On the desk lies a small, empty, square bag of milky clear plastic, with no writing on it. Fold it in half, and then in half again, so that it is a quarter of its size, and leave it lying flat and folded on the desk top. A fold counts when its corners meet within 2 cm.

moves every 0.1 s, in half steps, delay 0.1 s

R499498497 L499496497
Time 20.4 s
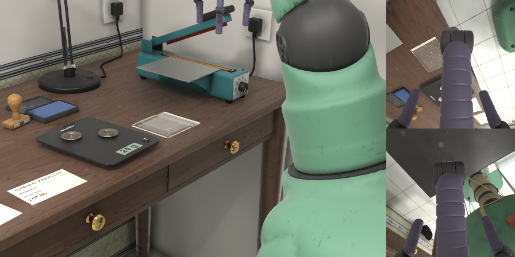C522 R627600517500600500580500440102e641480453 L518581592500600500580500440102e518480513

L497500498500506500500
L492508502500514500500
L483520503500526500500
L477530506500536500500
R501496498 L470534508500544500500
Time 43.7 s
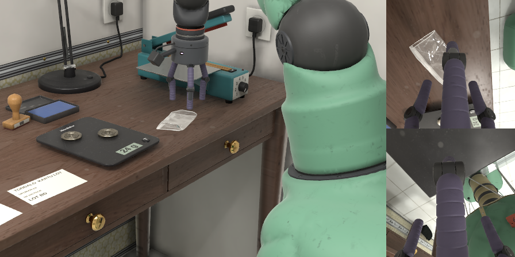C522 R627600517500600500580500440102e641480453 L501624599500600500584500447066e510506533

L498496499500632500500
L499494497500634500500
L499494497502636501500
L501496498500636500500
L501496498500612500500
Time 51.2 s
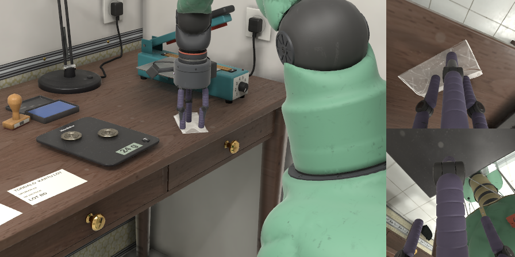C522 R627600517500600500580500440102e641480453 L503638597500600500525500403037e510514536

L531508497498450499500
L530508499498450499500
L529508501498452499500
L530508502500452500500
L530508502500452500500
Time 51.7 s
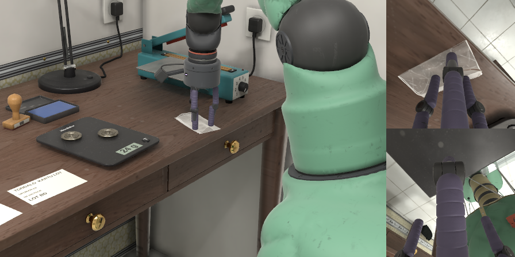C522 R627600517500600500580500440102e641480453 L509638598500600500559500420037e513514537

L528508502498452499500
L524506500497456498500
L522504496488468489500
L524500487480484476529
L537496472475494470500
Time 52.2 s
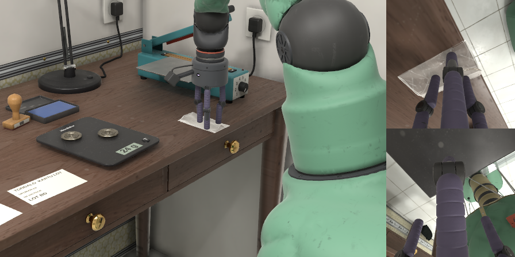C522 R627600517500600500580500440102e641480453 L514637599505600496579494439037e514515538

L554498454478500472500
L570506441487500484500
L576516436498500499540
L567530442510500514540
L552536453516500523532
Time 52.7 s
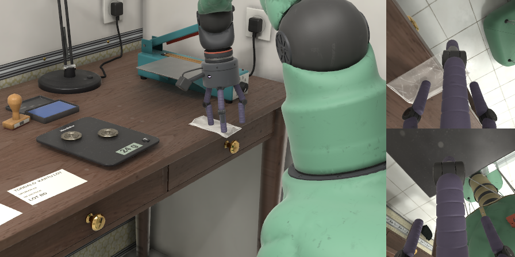C522 R627600517500600500580500440102e641480453 L524637591513599490578484440080e515513538

L532526471513500519500
L517512483
L508508489502500501500
hold
hold
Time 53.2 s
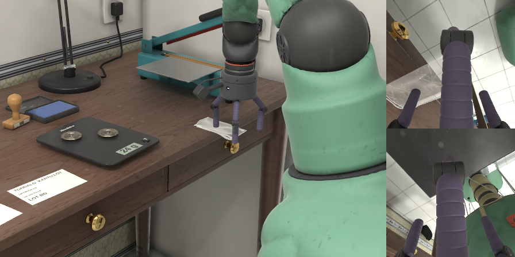C522 R627600517500600500580500440102e641480453 L529641588502600499579498439102e520509536

hold
L501512491505500511500
L501520491514500522500
L503524492523500530500
L502524494526500533494
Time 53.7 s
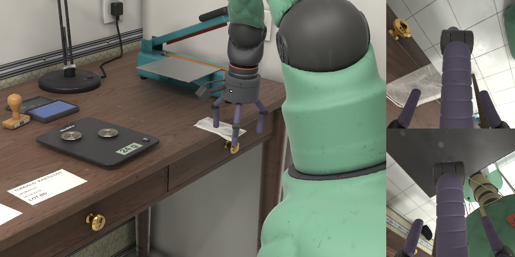C522 R627600517500600500580500440102e641480453 L529643587491599507579511439102e523509535

L499522497526500533500
L496518499526500535487
L494514501526500535500
L493512503526500535479
L494514501528500534500
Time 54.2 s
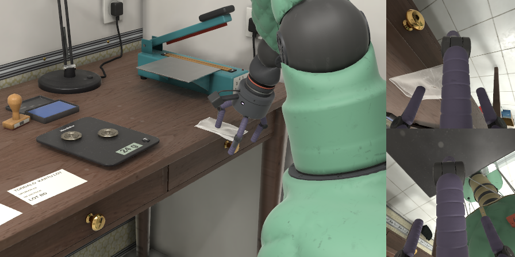C522 R627600516500600500580500440102e641480454 L527644589465590527571544446082e530514532

L494520498526502533492
L491518503526502533500e529554508
L492518502526502533490
L488516504525500534500
L489516502525500534489
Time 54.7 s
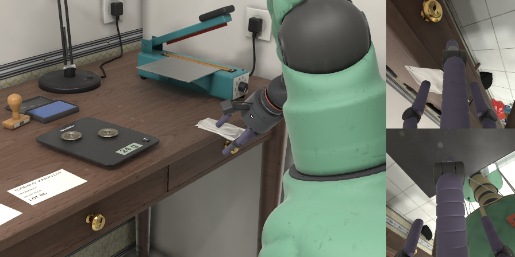C522 R627600517500600500580500440102e641480454 L525646590444570544556571458069e537525532

L488512504525500534500
L489512502524502532484
L488508504524502532500
L489508502523502530500
L493510500515500520500
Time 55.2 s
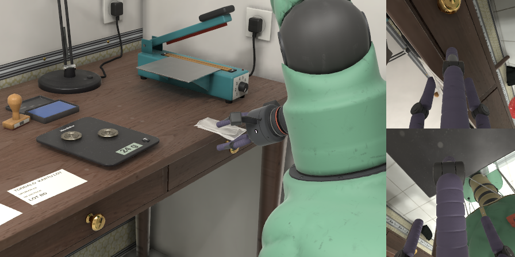C522 R627600517500600500580500440102e641480453 L523645592429543556534590474049e542539534

L494506498508500510500
hold
hold
hold
hold
L501502496492496490492
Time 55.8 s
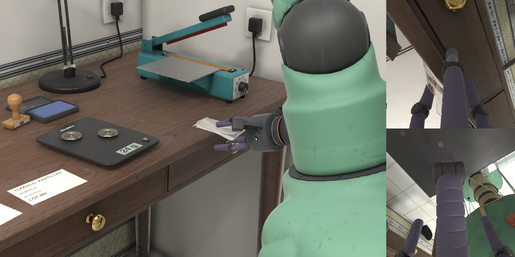C522 R627600517500600500580500440102e641480453 L522646593427536557529593478049e543542534

L502500494489494485500
L503496495483492479500
L503496495483492476500
L503494495477494470491
L505496493472496463492
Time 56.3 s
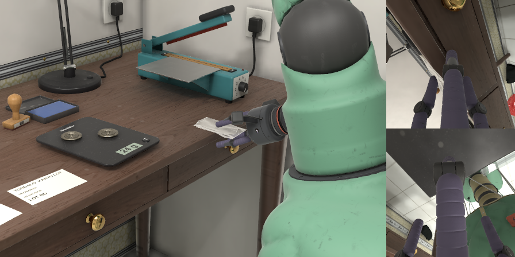C522 R627600517500600500580500440102e641480453 L523644593429550550541587472039e542534534

L504496491468498458500
L504498491466500454500
L504498491467500453500
L503498492467500453497
L501498491467500453500
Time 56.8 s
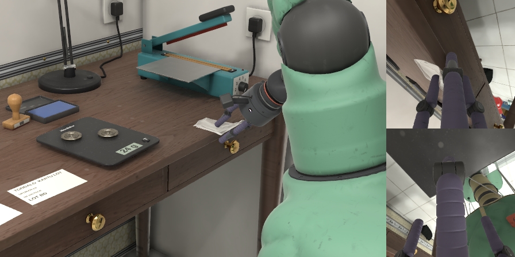C522 R627600517500600500580500440102e641480453 L523641593447577536563564457034e534519531

L503498492467502453497
L500498493467500453500
L500498493469500454500
L500500493469500454500
L499500494469500454500
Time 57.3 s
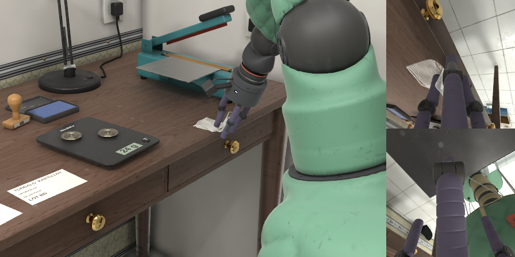C522 R627600517500600500580500440102e641480453 L523639593474595518578531446031e525510533

L499500494468500456500
L498500496468500456497
L498500496470494455496
L499498497472488456500
L498498499475484458500
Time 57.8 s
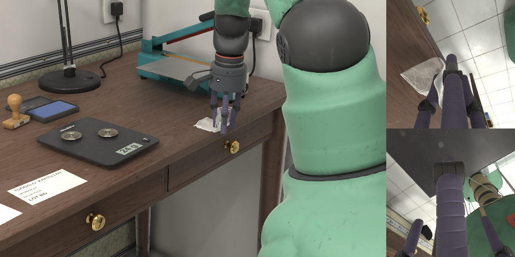C522 R627600517500600500580500440102e641480453 L522638594503600498584496446027e517511536

L498498499475482458497
L498500499477482460500
L498500499478482458500
L497500498478482458500
L497502498479482456497
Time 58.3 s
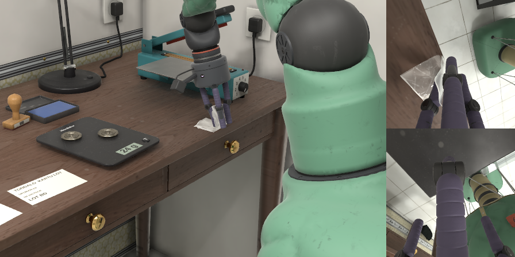C522 R627600517500600500580500440102e641480453 L520636595531594485585465460023e511520539

L497502498481482457500
L496500499482482456497
L496500499485482455500
L493498500486480456497
L494498498488480458500
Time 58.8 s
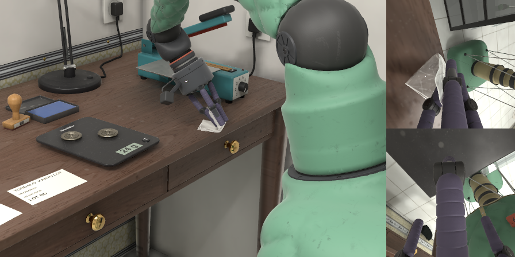C522 R627600517500600500580500440102e641480453 L519636596557579480575439475014e505532541

L492498497488480458500
L494498498489482456497
L494498498490482454493
L495498497492482455505
L495498497494482459519
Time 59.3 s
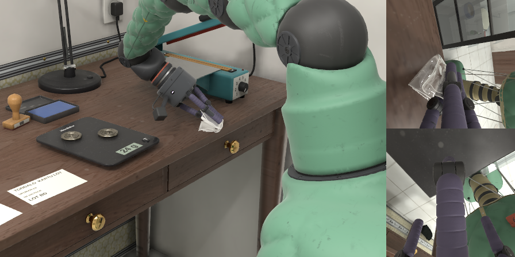C522 R627600517500600500580500440102e641480453 L517636596581557484556418490006e498549540

L501494496496486481500
L508488496501492503534
L515484493502496521500
L517482493503500527532
L519486494503500527500
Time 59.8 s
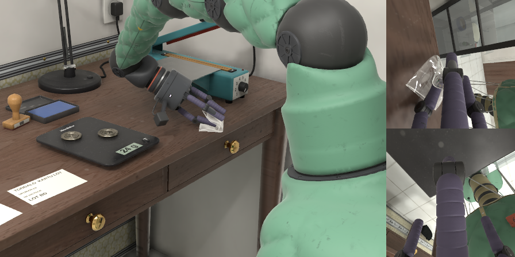C522 R627600517500600500580500440102e641480453 L519634596584553490553415494049e496547539

L515486496502500526500
L492488497502500521500
L467492499501500516500
L447496500502502511500
L442498503502500508500
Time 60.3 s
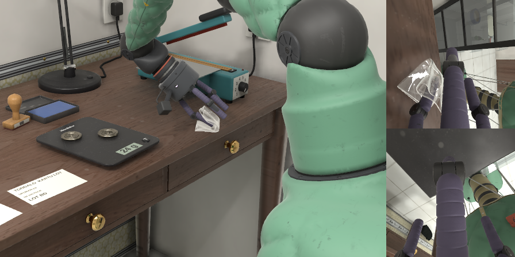C522 R627600517500600500580500440102e641480453 L516633596576565491564424493049e497539538

L458498500
L478496500
hold
hold
hold
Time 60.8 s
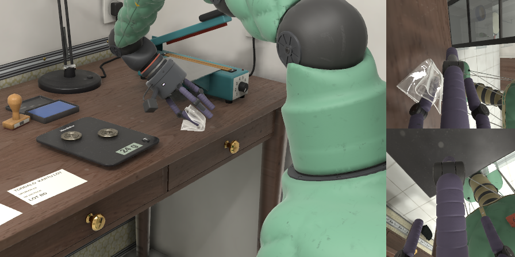C522 R627600517500600500580500440102e641480453 L510633596574566491566425493050e495540537

hold
L488488499
L476478500499500497500
L458468500498498492500
L447466502499496487497
L443464502498494482500
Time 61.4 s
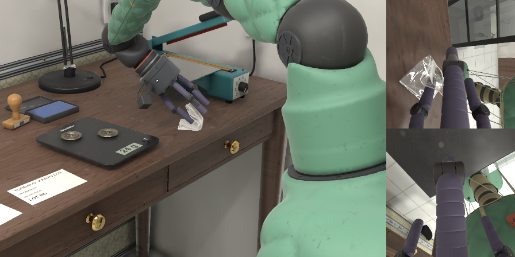C522 R627600517500600500580500440102e641480453 L506630597576565491564424493051e494541537

L444460503499494477494
L458450500500496476500
L477444498500498476486
L503450495499498477500
L529466493499498480500
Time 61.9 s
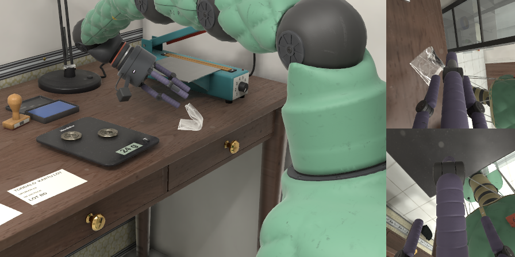C522 R627600517500600500580500440102e641480453 L497620598586551493550414496037e489554535

L547490491499500484497
L555510492500500490500
L542524492499500494500
L525526495
L505524496501500506500
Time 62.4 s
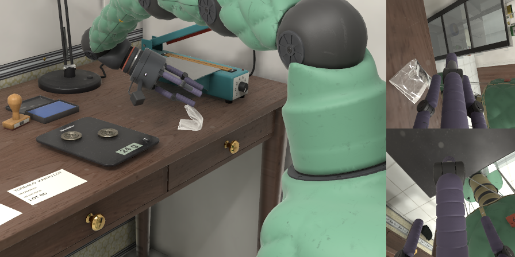C522 R627600517500600500580500440102e641480453 L505622597590544493544410497034e491552536

L492522497501500513500
L487520498502500521500
L490524498504500529500
L494530498503500538500
L497534498504500547500
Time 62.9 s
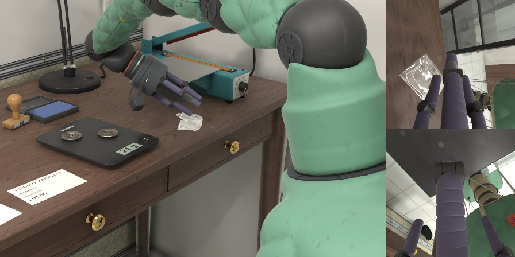C522 R627600517500600500580500440102e641480453 L504628597583555494555416496034e491550536

L499532497503500551500
L502528497503500551500
L505518496503500551500
L507512497504500547500
L507504497503500534500
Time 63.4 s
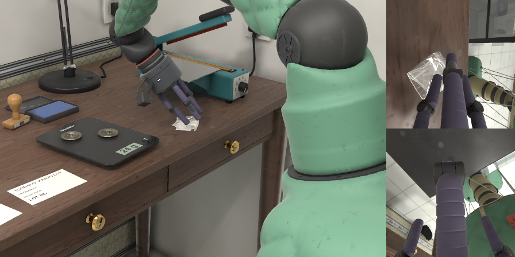C522 R627600517500600500580500440102e641480453 L504634597559580496580441495033e496533536

hold
hold
L499498497
hold
hold
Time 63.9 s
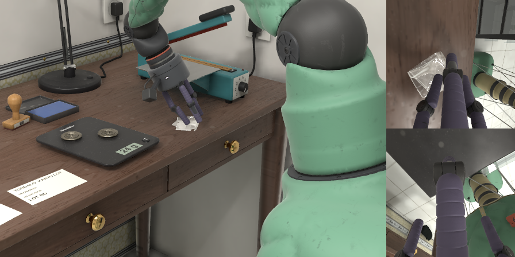C522 R627600517500600500580500440102e641480453 L504635597550587496586450494033e499526536

L497502498501500503500
L492504497502500508487
L491508499502500518500
L494508498502500528479
L499508497501500537500
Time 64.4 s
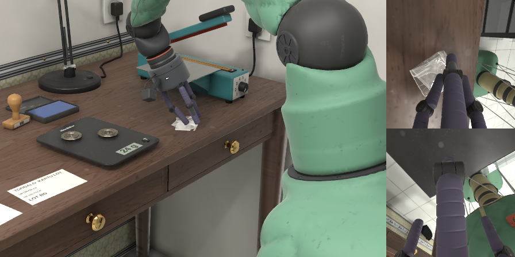C522 R627600517500600500580500440102e641480453 L503636597542591497590458494032e500524535

L503508495502500543500
L505508496503500548500
L508508496505500549500
L508510496503502548500
L505510496502500546500
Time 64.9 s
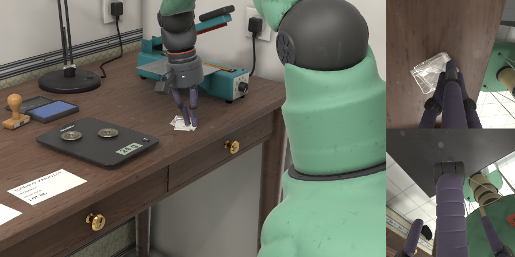C522 R627600517500600500580500440102e641480453 L504637597510599499599490493013e508515535

L502504497502500546500
L499500497502500546513
L497498498502500536500
L494498498502500521526
L491500496500500500500
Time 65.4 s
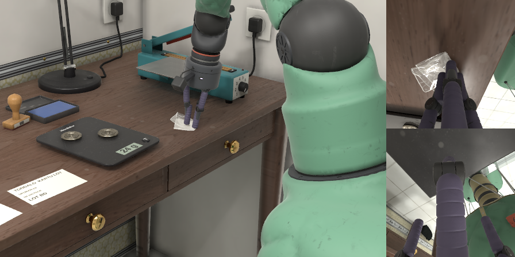C522 R627600517500600500580500440102e641480453 L504637597483599501598517493019e515513536

L492502494498500482500
L493506495496500471500
L493504495496500471500
L496498495498500479500
L498488496
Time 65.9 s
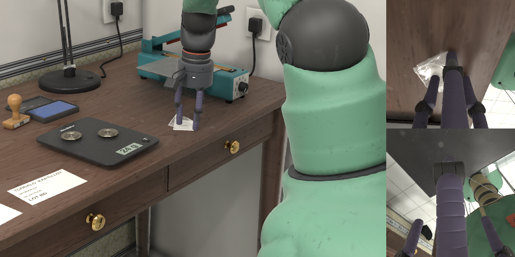C522 R627600517500600500580500440102e641480453 L503638597498600500600502492039e511514536

L499472497
L499454497
L499434497
L501426496
L501442498
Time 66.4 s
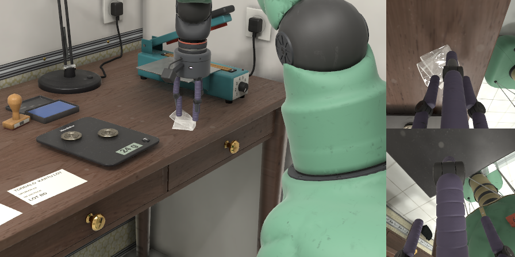C522 R627600517500600500580500440102e641480453 L502629597500600500600500492039e511508533

hold
hold
L499496497
hold
hold
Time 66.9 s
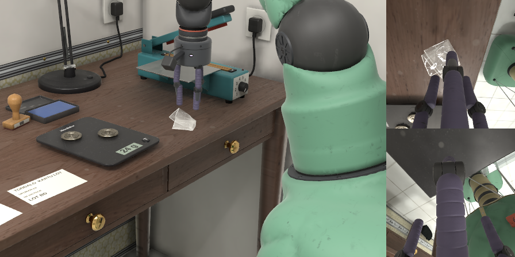C522 R627600517500600500580500440102e641480453 L503625597500600500600500492039e511506532

hold
L498498506500486500480
L497502515500474500500
L495504521500464500500
L495506521500462500500
L495504521500462500500
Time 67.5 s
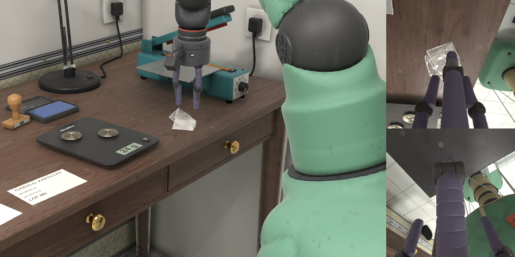C522 R627600517500600500580500440102e641480453 L502626600500600500600500507033e511509533

L496506519500462500500
L495504521502462501500
L494506520502462501500
L494514515502474501500
L493524507
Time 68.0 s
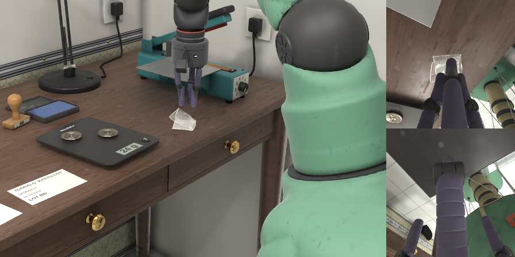C522 R627600517500600500580500440102e641480453 L501628605500600500594500534019e511513536

L493532500500496500500
L490532498
L491530499
L491526499
L496522499
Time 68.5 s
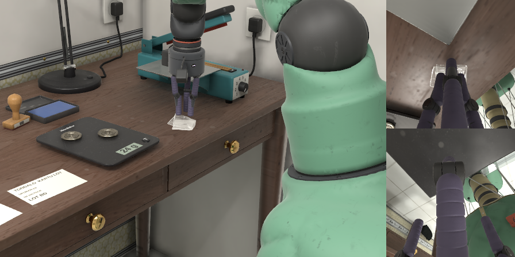C522 R627600517500600500580500440102e641480453 L499635605500600500593500537019e510519538

L498518499
L499512497
L501506496
L501496496
L501488496
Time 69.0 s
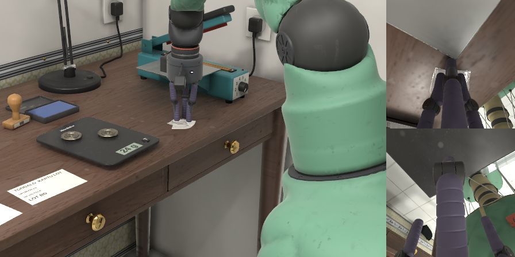C522 R627600517500600500580500440102e641480453 L498638606500600500593500537019e510521539

L502470497
L503454495500498500505
L501450491500488500500
L501460484500474500509
L499472480500466500500
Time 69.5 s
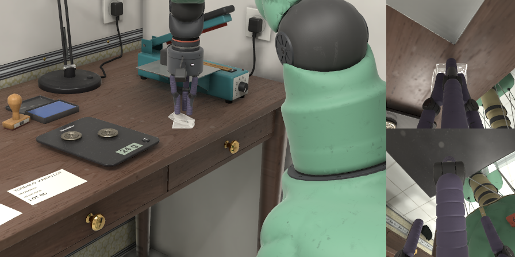C522 R627600517500600500580500440102e641480453 L499632605500600500592500539019e510516537

L499478480500462500511
L498476479500460500500
L499478477500460500504
L498476479500460500500
L499476477500462500500
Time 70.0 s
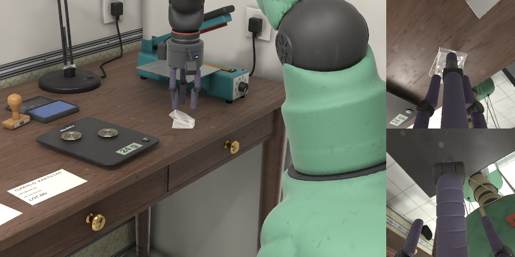C522 R627600517500600500580500440102e641480453 L498627601500600500576500564037e510510533

L498478482500468500500
L499482484500474500500
L500488490500484500500
L500494493500492500503
L501496496
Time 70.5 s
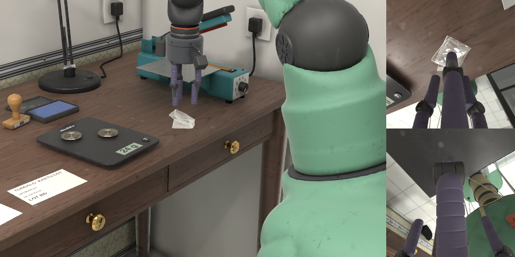C522 R627600517500600500580500440102e641480453 L498624598500600500563500578037e510507531

hold
hold
hold
hold
L504514501500494500500
L505530503500488500500
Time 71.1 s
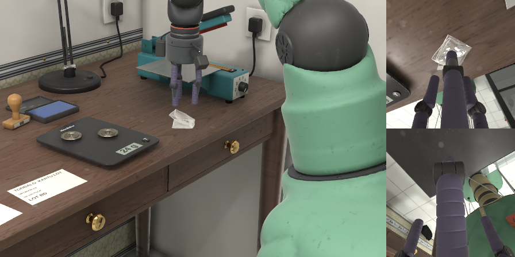C522 R627600517500600500580500440102e641480453 L498624598500600500562500579040e510507531

L503542502500488500497
L497542501503494499497
L494536498
L492534497
L491528499500500500500
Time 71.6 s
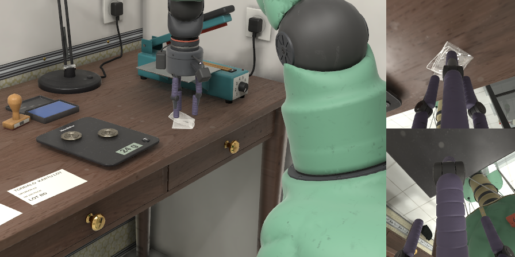C522 R627600517500600500580500440102e641480453 L498633599500600500557500582037e509513534

L493526500
L497522498
L498514499
L499508497
L501506496
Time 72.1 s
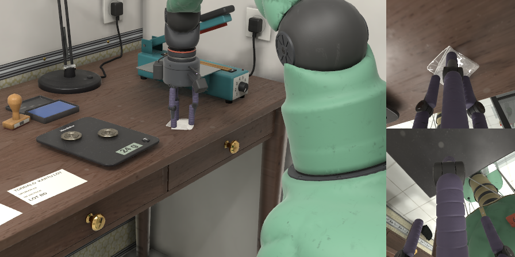C522 R627600517500600500580500440102e641480453 L497638599500600500557500582037e508517536

L501498496
L501490496
L501472496
L502454497
L507430497
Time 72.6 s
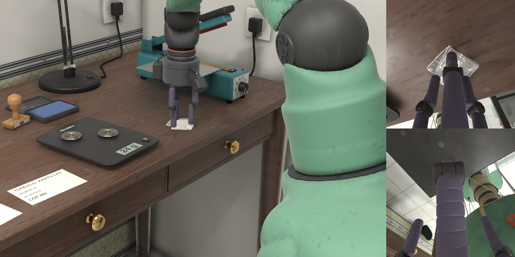C522 R627600517500600500580500440102e641480453 L497636599500600500557500582037e508515535

L512420496e507448486
L512436496
hold
hold
hold
